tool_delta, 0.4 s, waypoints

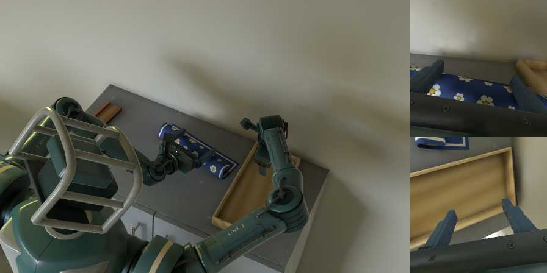R 287 1370 1214, 13 95 29, 42 -32 85, 76. L 79 1426 1322, 61 16 78, 78 1 -62, 110. Base. Camera 1483, 5 73 69, 100 -7 0

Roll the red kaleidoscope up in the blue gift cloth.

R500500501500500500500 L497500545500498501500 B500500500
